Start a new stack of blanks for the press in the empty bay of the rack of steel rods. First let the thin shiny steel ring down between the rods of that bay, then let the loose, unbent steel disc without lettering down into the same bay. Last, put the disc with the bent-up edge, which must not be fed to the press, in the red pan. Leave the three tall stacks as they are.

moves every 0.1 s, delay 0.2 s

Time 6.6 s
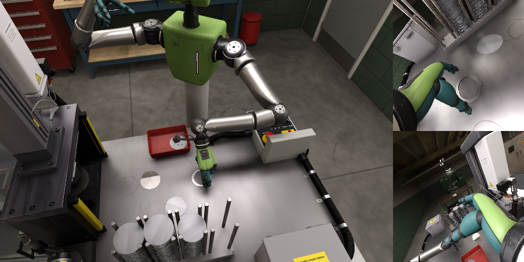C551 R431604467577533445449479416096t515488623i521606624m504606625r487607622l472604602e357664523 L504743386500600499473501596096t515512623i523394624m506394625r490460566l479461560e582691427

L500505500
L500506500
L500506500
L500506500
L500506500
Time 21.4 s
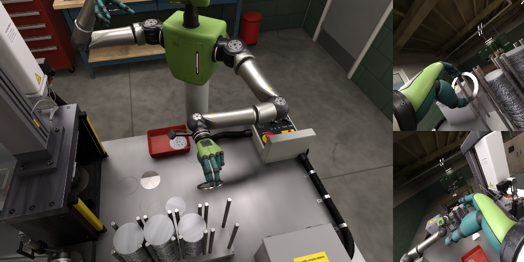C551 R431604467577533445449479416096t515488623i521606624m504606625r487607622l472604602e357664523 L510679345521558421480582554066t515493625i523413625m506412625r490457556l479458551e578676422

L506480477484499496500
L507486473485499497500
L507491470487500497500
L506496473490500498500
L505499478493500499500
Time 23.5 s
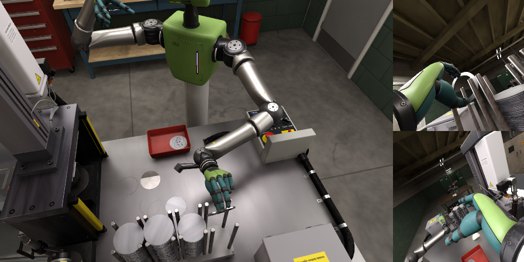C551 R431604467577533445449479416096t515488623i521606624m504606625r487607622l472604602e357664523 L517686323526526407486596523066t515493625i523413625m506412625r490457556l479458551e572684420

L500538500502500500500
L499540500503500501500
L499540500503500501500e490513501
L499538499504500501500
L499534499505500501500
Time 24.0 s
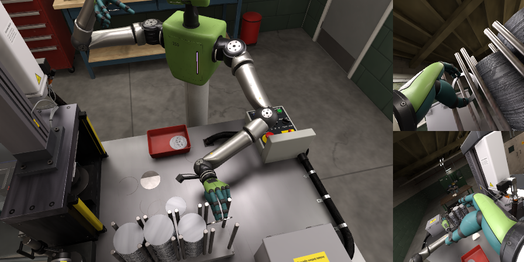C551 R431604467577533445449479416096t515488623i521606624m504606625r487607622l472604602e357664523 L516707323526529408486595526066t515493625i523413625m506412625r490457556l479458551e568692421

L500532499507500502500
L499530499507500502500
L501527498506500502500
L502524498505500501500e496504501
L502517498504500501500
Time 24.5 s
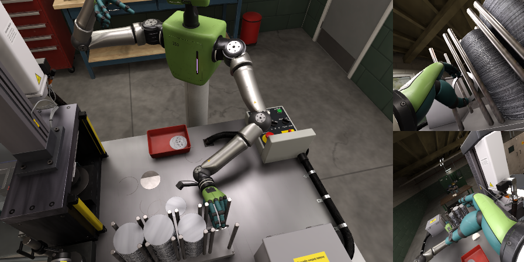C551 R431604467577533445449479416096t515488623i521606624m504606625r487607622l472604602e357664523 L515725323525539411483592536066t515493625i523413625m506412625r490457556l479458551e564699422

L502512497
L502508497
L503505498
L503502498
hold
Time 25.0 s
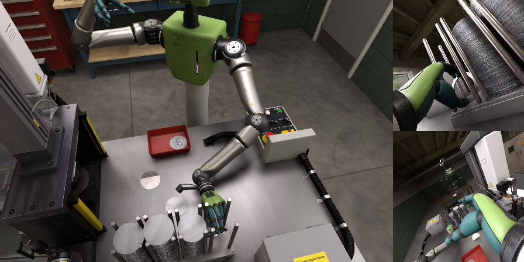C551 R431604467577533445449479416096t515488623i521606624m504606625r487607622l472604602e357664523 L515733323525543413482590540066t515493625i523413625m506412625r490457556l479458551e562700422

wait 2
Lm500511499l500500499
Lt501486500i500505501m500506500r500501502l500501501
Lt500500501i500497501m501498500r500502506l500502504
Lt500509500i500491500m501492500r500503507l500501505
Lt500512499i500490499m501491499r500501509l500501504
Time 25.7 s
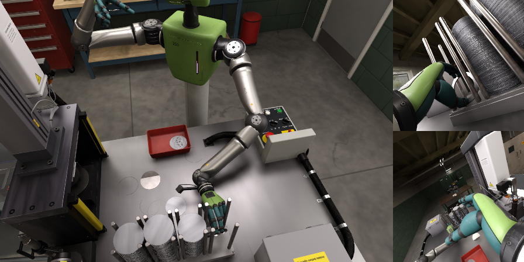C551 R431604467577533445449479416096t515488623i521606624m504606625r487607622l472604602e357664523 L515733323525543413482590540065t515492625i524413626m506411626r490459557l478459553e562700422

Lt500512499m500494500r500498507
L504500497501501500500t500513499r500498507l500500502
Lt501514498r499497506
Lt501515497r499497506l501501503
L505501496t501517496
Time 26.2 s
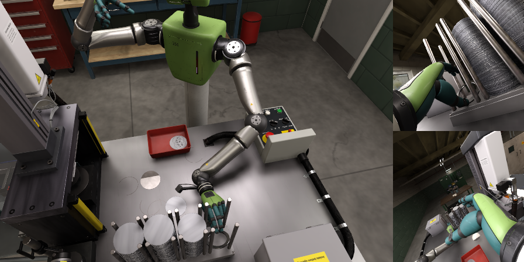C551 R431604467577533445449479416096t515488623i521606624m504606625r487607622l472604602e357664523 L515733323525543413482590539077t514495626i524403625m506403626r490462564l478460557e561700422

L505500496t502518496
L506499496t502519496r500496504
L506498496t502518496
L506497499t502518496
L505497503t501517496
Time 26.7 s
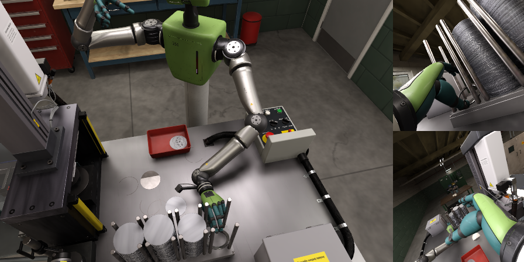C551 R431604467577533445449479416096t515488623i521606624m504606625r487607622l472604602e357664523 L514732323525542413483590539083t515501625i524403625m506403626r490460566l479461560e561700422

L504496510502501501500r500497503
L501496517503501501500t499515496i500497500m500497500
L496495523507502502500t498515495i500492499m500492500r500499500
L494491526510501502500t499500500i500492499m500491500r500501498
L494489528514501503500t499493502e519486501
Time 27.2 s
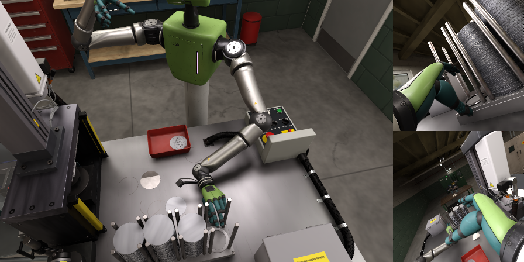C551 R431604466577533445449479416096t515488623i521606624m504606625r487607622l472604602e357664523 L514729330523547415481588544096t516520620i524399625m506399626r490457570l479461560e568698424

L492490528517502504500t499492503i500499500
L489494522518501504500r500501499
L484498516517501504500t500498501r500501499
L477503511518501504500
L472506507519502504500r500501499
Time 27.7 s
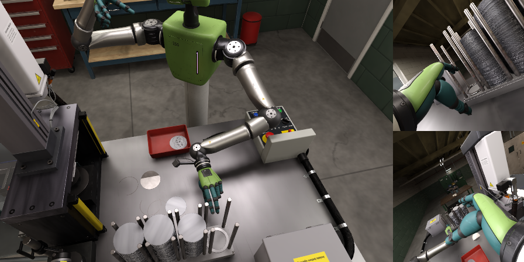C551 R431604467577533445449479416096t515488623i521606624m504606625r487607622l472604602e357664523 L508726344517571432477570568096t515513623i524394624m506393626r490459567l479461560e574693424

L470508505518502504500r500501499e478497491
L470509504518501503500
L469509504518501504500
L470509504518501504500
L470509505519502504500
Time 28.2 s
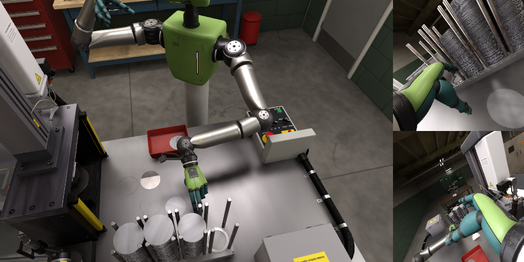C551 R431604467577533445449479416096t515488623i521606624m504606625r487607622l472604602e357664523 L492732348510591460475541588096t515512623i524394624m506393626r490460566l479461560e562692420

L470509504518502504500
L475511503517501504500
L480514502516501504500e478499497
L489518501511501503500e486501499
L495520500507501502500
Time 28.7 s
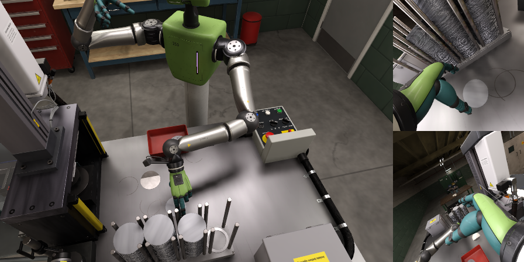C551 R431604467577533445449479416096t515488623i521606624m504606625r487607622l472604602e357664523 L477738351502600492475508597096t515512623i524394624m506393626r490460566l479461560e548693417

L499517500
L500511500501500500500
hold
L500502499
hold
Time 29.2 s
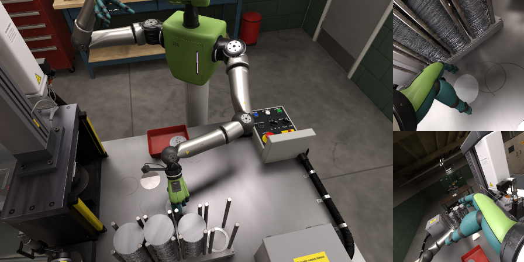C551 R431604467577533445449479416096t515488623i521606624m504606625r487607622l472604602e357664523 L476745352501600499476501597096t515512623i524394624m506393626r490460566l479461560e546695418

L500500500
hold
L500501500
L499504499
L499505499
L500505500
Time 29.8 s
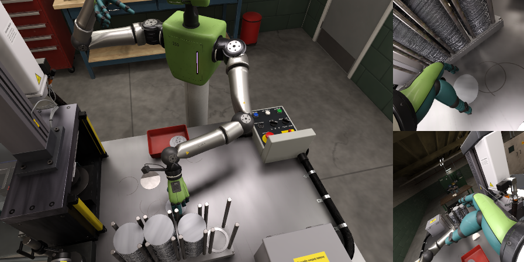C551 R431604467577533445449479416096t515488623i521606624m504606625r487607622l472604602e357664523 L476746351501600499476501597096t515512623i524394624m506393626r490460566l479461560e546695418

L500505500
L500506500
L500506500
L500505500
L500500500
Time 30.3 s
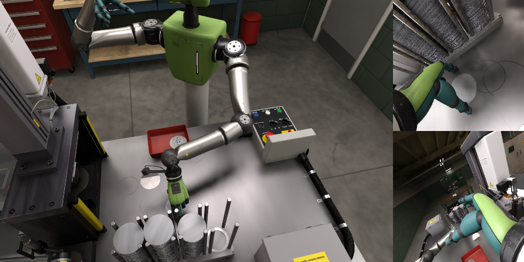C551 R431604467577533445449479416096t515488623i521606624m504606625r487607622l472604602e357664523 L476749351501600499476501597096t515512623i524394624m506393626r490460566l479461560e545696419

hold
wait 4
Lt500494502i500502501m500502500
Lt500488501i500507501m500508499
Lt500485501i500511501m500512500
Lt500488500i500512500m500512500
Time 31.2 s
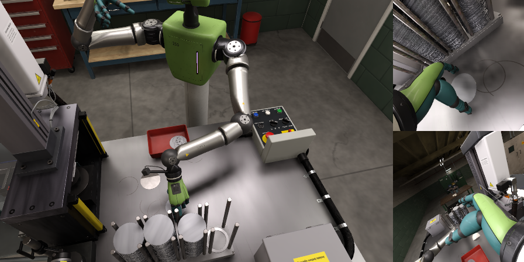C551 R431604467577533445449479416096t515488623i521606624m504606625r487607622l472604602e357664523 L476749351501600499476501597096t515509624i524396625m506394625r490460566l479461560e545697419

Lt500502500i500511500m500513500
Li500512500m500512500
Lt500502500i500505500m500508500
Lt500488500i500499500m500499500r500500499l500500499
Lt500484501i500499501m500499500r500500497l500500498
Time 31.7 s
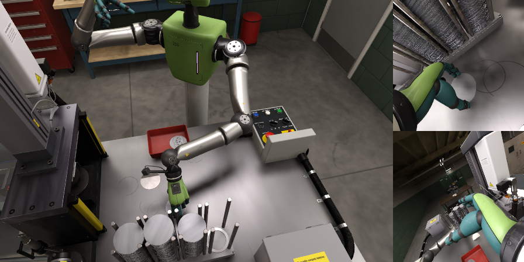C551 R431604467577533445449479416096t515488623i521606624m504606625r487607622l472604602e357664523 L476749351501600499476501597075t515504624i524415625m506413625r490460566l479461560e545696419

Lt501485501m500501500l501500497
Lt501487500i500505500m500505500r500500497
Lt501487499r500500497l501499498
Lt501485499i500505499m500507499r500500497l500499498
Lt501484499i499506499l500499498
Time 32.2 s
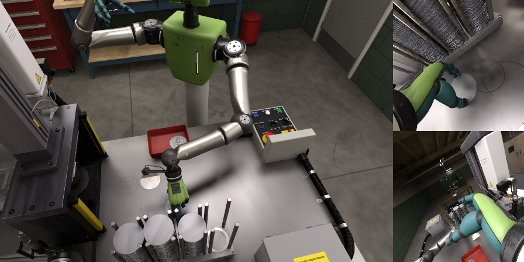C551 R431604467577533445449479416096t515488623i521606624m504606625r487607622l472604602e357664523 L476749351501600499476501597068t515495625i524414626m506411625r490460562l479461556e545696419

Lt501483499m500508499r500499498l500499498
Lt501482499i499507500m500509499r500499498l500499498
L500501500t501480499i499508500r500499498
hold
L500500500t502478499i499509500m500511499r500499498l500499498
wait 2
L500498500t502478498i499510500r499499499
L501496500
L502490499
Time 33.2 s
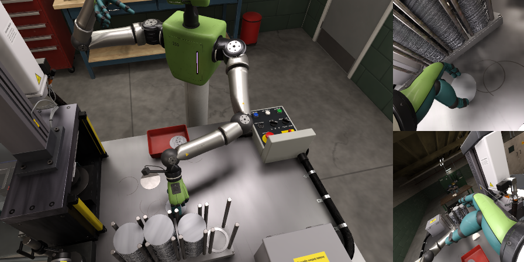C551 R431604467577533445449479416096t515488623i521606624m504606625r487607622l472604602e357664523 L476749351501600499476501597068t515494625i524413626m507410625r490458557l478458551e545696419

L504483499498500500500
L508474499495500499500
L513468499491499498500
L517462498487499497500
L519460498485499496500e522486498
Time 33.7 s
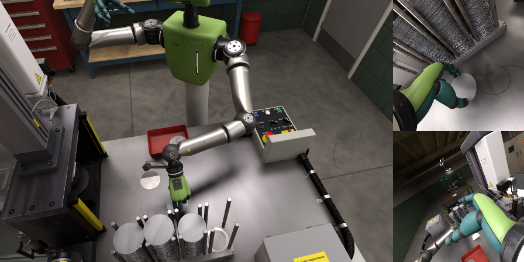C551 R431604467577533445449479416096t515488623i521606624m504606625r487607622l472604602e357664523 L479738351502600491476509597067t515494625i524413626m507410625r490457557l478458551e550693418

L519461499484499497500e521485499
L519461499483499497500
L519462499483499496500
L519460498482499496500
L520459498482498496500
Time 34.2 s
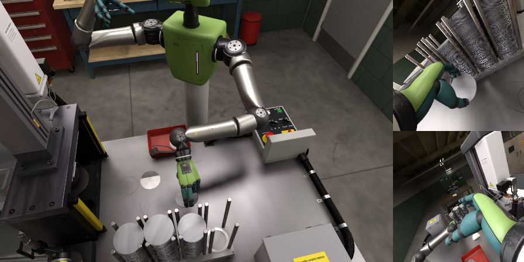C551 R431604467577533445449479416096t515488623i521606624m504606625r487607622l472604602e357664523 L490716349509592461476540589067t515494625i524413626m507410625r490457557l478458551e562686418

L520460498482498496500e517487502
L519461498482499496500e517486502
L519463498483499496500e516489503
L519462497483499496500e515490504
L519461497482499496500e515490504
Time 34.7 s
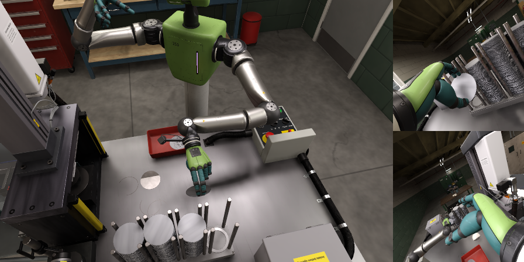C551 R431604467577533445449479416096t515488623i521606624m504606625r487607622l472604602e357664523 L501694346516573434478568570067t515494625i524413626m507410625r490457557l478458551e571680419

L518463494482499496500
L516468489484499496500
L513472482484498496500
L511475476483498497500
L508483470484499497500
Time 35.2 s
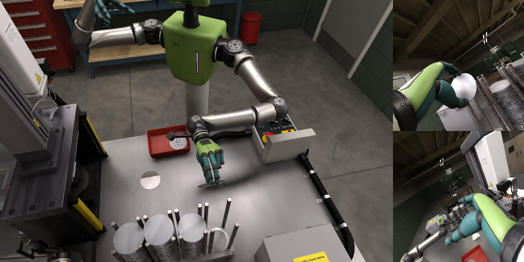C551 R431604467577533445449479416096t515488623i521606624m504606625r487607622l472604602e357664523 L510674341523547415482588544067t515494625i524413626m507410625r490457557l478458551e577677421

L507490469487500497500e493499497
L506496473491500498500e493499497
L505499478494500499500e493500497
L503501484497500499500
L502500491
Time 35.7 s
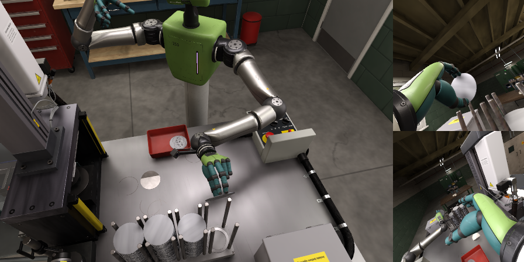C551 R431604467577533445449479416096t515488623i521606624m504606625r487607622l472604602e357664523 L514668325525527407486596524067t515494625i524413626m507410625r490457557l478458551e573676420

L501500496
hold
hold
hold
L501502501
L500505501
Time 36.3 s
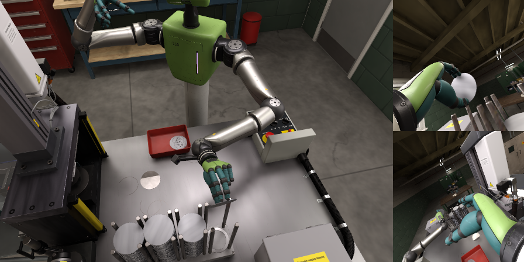C551 R431604467577533445449479416096t515488623i521606624m504606625r487607622l472604602e357664523 L515668323526526407487596523067t515494625i524413626m507410625r490457557l478458551e572677419

L500510502
L500516503
L500524503
L500530502
L500534501500501500500e497511501
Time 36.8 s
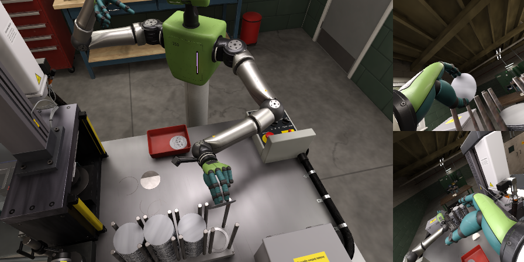C551 R431604467577533445449479416096t515488623i521606624m504606625r487607622l472604602e357664523 L515675324525526407487596523067t515494625i524413626m507410625r490457557l478458551e573680420

L500535500e496511501
L499538500e494514501
L499541500501500501500e492516501
L500542499502499501500e491516501
L499542499503500501500e491516501
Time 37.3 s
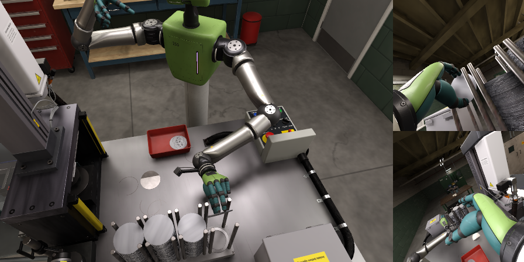C551 R431604466577533445449479416096t515488623i521606624m504606625r487607622l472604602e357664523 L515695324524527407486596524067t515494625i524413626m507410625r490457557l478458551e570687421

L499541500504500501500e492515502
L500538500505500501500e492514502
L499536500506500501500e493512502
L499533499507500502500
L499530499507500502500
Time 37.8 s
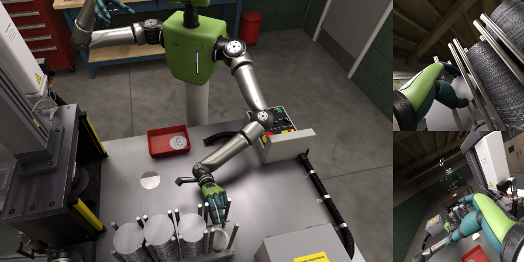C551 R431604467577533445449479416096t515488623i521606624m504606625r487607622l472604602e357664523 L514717324524534409484594531067t515494625i524413626m507410625r490457557l478458551e566695421

L500527500506500501500
L500522500504500501500
L499515500503500501500
L500508500
L500504500
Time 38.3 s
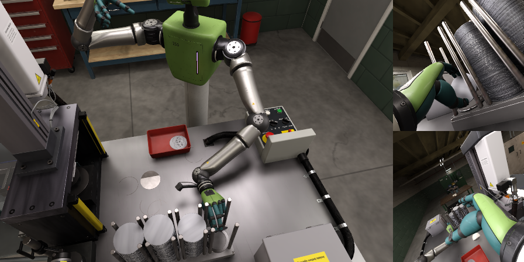C551 R431604467577533445449479416096t515488623i521606624m504606625r487607622l472604602e357664523 L514731324523543413482590540067t515494625i524413626m507410625r490457557l478458551e563700423

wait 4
L500501500
Lt501485500i499505500m500507499r500500501l500501501
Lt501499501i500497501m500499500r500501504l501503503
Lt500508500i500491500m500494500r500502508l501502507
L500500500t500511499i500490499m500493500
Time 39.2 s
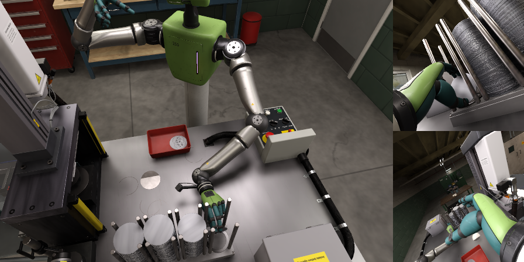C551 R431604467577533445449479416096t515488623i521606624m504606625r487607622l472604602e357664523 L514732324523544413482590540067t515494625i524413626m507410625r490458557l478459552e562700423

Lt500513499i500494499r500501505l500500504
Lt500513498
Lt500514498r500500502l500500501
Lt500515497
Lt500516497m500501500
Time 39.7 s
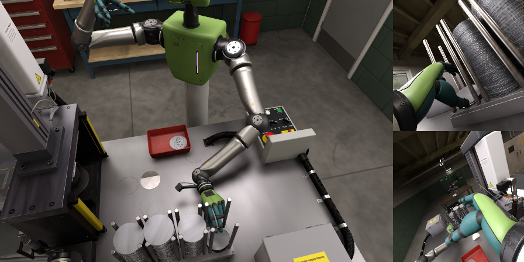C551 R431604467577533445449479416096t515488623i521606624m504606625r487607622l472604602e357664523 L514732324523543413482590540078t515496625i524403625m507403625r490460565l479461559e562700423

L501502500t500517497
L501501500t500518496
L501501500t500518496
L500500502t500517495
L500499505r501500501
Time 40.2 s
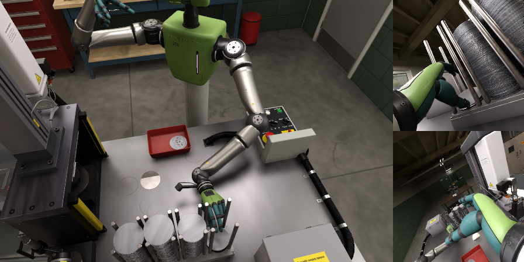C551 R431604467577533445449479416096t515488623i521606624m504606625r487607622l472604602e357664523 L514730324523543413482590540082t516500625i524403625m507403625r490460566l478461559e563700423

L499497511t499510496
L497497518501501500500t499511497i500496500m500496500r500500499e511494501
L496494521504503500500t499503500i500494500m500490500
L496493521507505499500t500497502i500495500
L496492523510507499500t500494502i500496499
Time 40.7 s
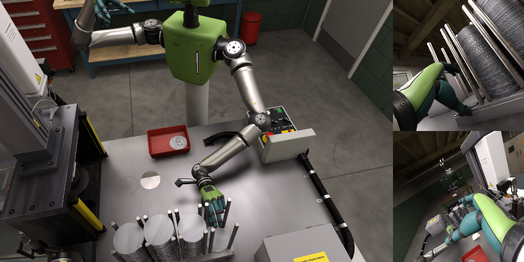C551 R431604467577533445449479416096t515488623i521606624m504606625r487607622l472604602e357664523 L513729330522545413482589542096t515518621i524400625m507401626r490460566l479461559e568698423

L495491525513509499500
L494491526515511499500
L491494523516511500500
L486497519516511500500
L480500516516511499500e507486500
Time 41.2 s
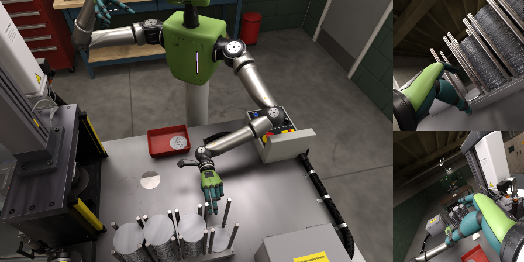C551 R431604467577533445449479416096t515488623i521606624m504606625r487607622l472604602e357664523 L510725343510563423492578563096t515513623i524396625m507394625r490460566l479461559e581690426

L477502514516511499500e502487498
L476503513515511499500e499490497
L477504512515511500500
L478504511514511499500
L477503512513512499500
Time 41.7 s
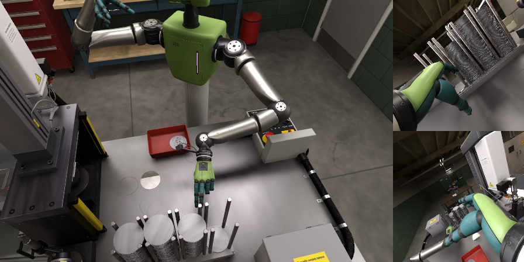C551 R431604467577533445449479416096t515488623i521606624m504606625r487607622l472604602e357664523 L498727352497583444508556582096t515513623i524396625m507394625r490460566l479461559e582685425

L475503513511513498500
L475503513509515496500
L475504513507516495500
L475505513505517496500e492492495
L476505513505518496500
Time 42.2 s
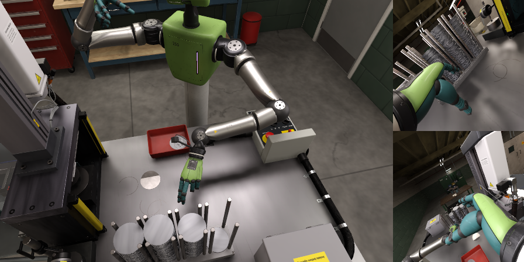C551 R431604467577533445449479416096t515488623i521606624m504606625r487607622l472604602e357664523 L484729360491593464532537587096t515513623i524396625m507394625r490460566l479461559e579682423

L476504513505518495500
L475504513505517495500
L475504513505517496500
L477505512505516496500
L477504512504516496500
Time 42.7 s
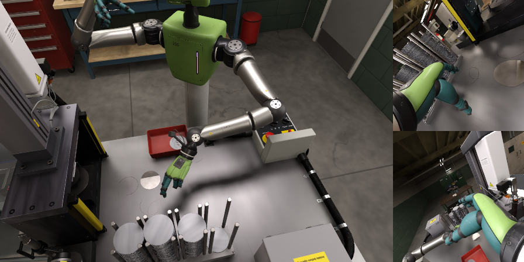C551 R431604467577533445449479416096t515488623i521606624m504606625r487607622l472604602e357664523 L470732367489597477562525575096t515512623i524396625m507394625r490460566l479461559e573678420

L475505514505517496500e480490493
L474504514505518495500
L474504513505518495500
L475505513505517496500
L475505513505517496500
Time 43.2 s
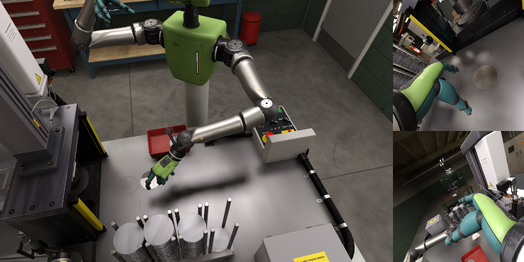C551 R431604467577533445449479416096t515488623i521606624m504606625r487607622l472604602e357664523 L457735375492599488584513553096t515512623i524396625m507394625r490460566l479461559e561674416

L479508511504516495500
L485511508504514496500
L492516505503511497500
L496519502502508498500
L498517501
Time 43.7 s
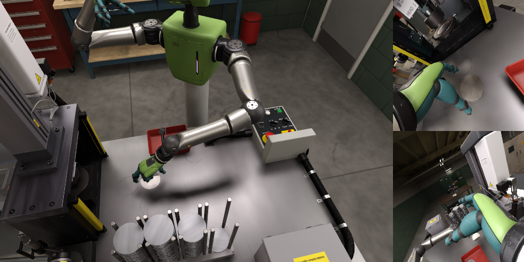C551 R431604467577533445449479416096t515488623i521606624m504606625r487607622l472604602e357664523 L447739381498600498596502527096t515512623i524396625m507394625r490460566l479461559e549677414

L500511499500501500500e497503500
L501505500
L500501500
hold
hold
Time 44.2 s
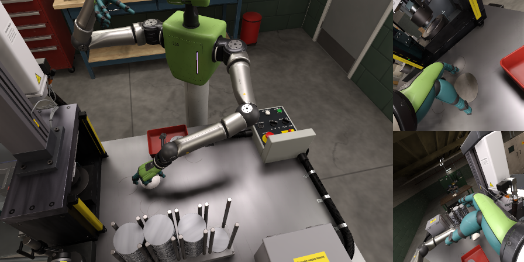C551 R431604467577533445449479416096t515488623i521606624m504606625r487607622l472604602e357664523 L446745381499600500598501522096t515512623i524396625m507394625r490460566l479461559e548679414

hold
L500501502500502500500
L499503504500504500500
L499504503500504500500
L499504501
L500505500
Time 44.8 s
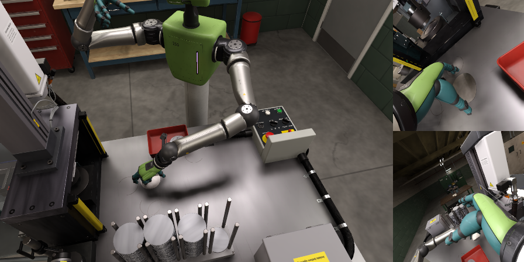C551 R431604467577533445449479416096t515488623i521606624m504606625r487607622l472604602e357664523 L446747382499600500598501517096t515512623i524396625m507394625r490460566l479461559e547680415

L500505500
L500506500
L500506500
L500506500
L500500500
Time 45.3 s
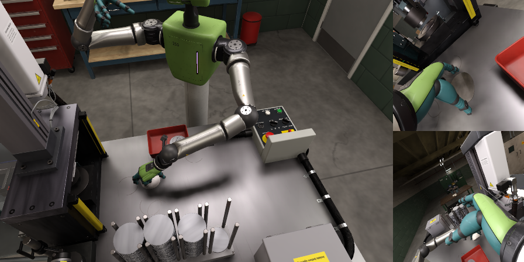C551 R431604467577533445449479416096t515488623i521606624m504606625r487607622l472604602e357664523 L445749382499600500599501517096t515512623i524396625m507394625r490460566l479461559e547682415

hold
hold
hold
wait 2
L501500500t500492502i500504501m500504500
Lt500487502i500509501m500510500
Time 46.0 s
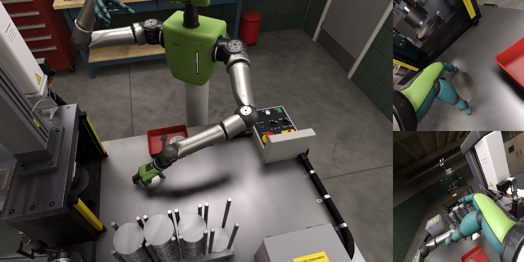C551 R431604467577533445449479416096t515488623i521606624m504606625r487607622l472604602e357664523 L445749382499600500599501517096t515513623i524396625m507393625r490460566l479461559e547682415

Lt500486501i500510500m500512500
Lm500512500
Lt500497501i500491498m500512500
L500501500t500508499m500512500
Lt500506499i500499500m500501500
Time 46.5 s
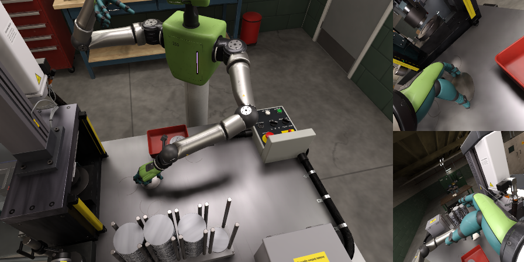C551 R431604467577533445449479416096t515488623i521606624m504606625r487607622l472604602e357664523 L446749382499600500599501517079t515500626i524403626m507408625r490460566l479461559e547682415

Lt500494502i500512501m500503500r500500499l500500499
Lt501482503i500513501m500505500r500500497l501500497
Lt501481502i499510499m500506499
Lt500488501i500503499m500504499r500500497l501499497
Lt500491501m500505499r500500497
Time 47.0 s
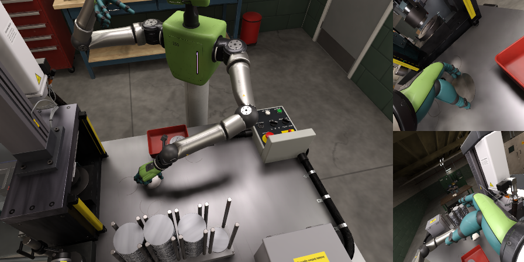C551 R431604467577533445449479416096t515488623i521606624m504606625r487607622l472604602e357664523 L446748382499600500599501517072t515498626i523412627m507412626r490460563l479461557e547681415

Lt501490500i500504500m500505500r500500497l500500498
Lt501488499i500505500m500506500r500500497l500500498
Lt501488499i500506500l500500498
Lt501488499r500499498l500499498
L500502500t501487500i499507500m500502500r500499498
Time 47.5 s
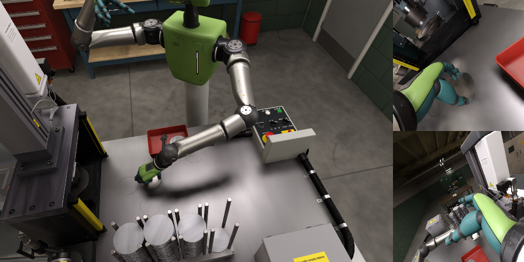C551 R431604467577533445449479416096t515488623i521606624m504606625r487607622l472604602e357664523 L446748382499600500599501517060t515492626i524412626m506421625r490460559l479460553e547681415

L500501500l500499499
Li499508500r499499498l500499499
L499501500l500499499
L499501501r500499499
Lt501497500i500501500m500499500r500498499
Lt500504500i500497500m500496500
